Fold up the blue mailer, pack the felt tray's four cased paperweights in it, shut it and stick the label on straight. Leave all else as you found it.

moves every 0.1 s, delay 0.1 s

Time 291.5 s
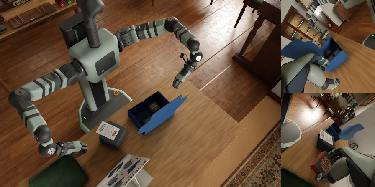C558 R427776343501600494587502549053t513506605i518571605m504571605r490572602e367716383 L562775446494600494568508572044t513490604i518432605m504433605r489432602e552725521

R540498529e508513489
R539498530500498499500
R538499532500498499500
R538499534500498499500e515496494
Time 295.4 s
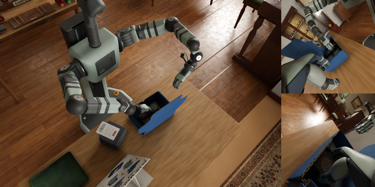C558 R508803408502600494579502561053t513506605i518571605m503571605r489572602e432718375 L562775446494600494568509572044t513490604i518432605m504433605r489432602e552725521

R499505500
hold
R499501500
hold
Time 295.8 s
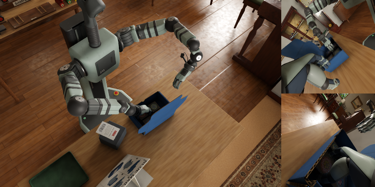C558 R508806408502600494579502561053t513506605i518571605m503571605r489572602e432720375 L562775446494600494568509572044t513490604i518432605m504433605r489432602e552725521

hold
R498501500t500516499i499491500m500496500
Rt500505500i500497500m500499500r500499500
R499502500t500499500i500501500m500501500r500501500
hold
Rm500501500r500502500
Rt499500500i500502500m500501500
Rt500498500i500504500m500503500r500504500
Rt500494500i500511500m500507500r500507500
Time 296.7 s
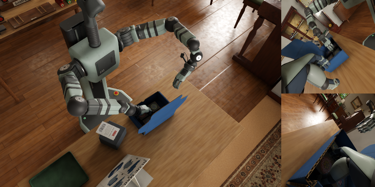C558 R508806408503600494579501561057t513503605i518572605m503573605r489574602e432720375 L562775446494600494568509572044t513490604i518432605m504433605r489432602e552725521

Rt500492500i500513500m500508500r500508500
Rt500495500i500514499
Rt500499500i500509499m501503500
Ri500499500m501504500
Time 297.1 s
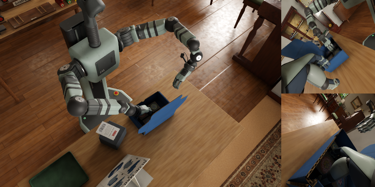C558 R508806408503600494579501561074t512496605i518585605m503579605r489582603e432720375 L562775446494600494568509572044t513490604i518432605m504433605r489432602e552725521

Rt500501500i500495501
Rm500505501
R498498501i500498500
R498485501m500505501
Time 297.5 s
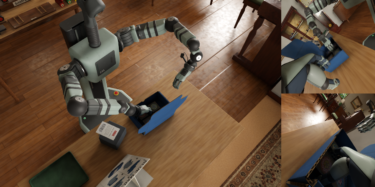C558 R508806408503600494579501561072t512497605i518582605m503580605r489582602e432720375 L562775446494600494568509572044t513490604i518432605m504433605r489432602e552725521

R499470500m500502500
R499461500m500499499e489482504
R498459501m500498499
R497458501
